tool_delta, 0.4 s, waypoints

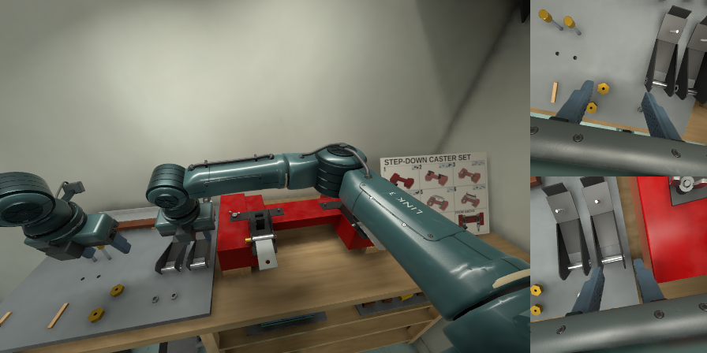R -173 371 309, -4 96 27, 98 0 18, 41. L -364 356 262, -6 95 30, 99 1 17, 66. Base. Head -15 31. Camera 520, 0 52 86, 100 0 0

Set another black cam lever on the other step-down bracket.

R481481543500503499526 B500500500
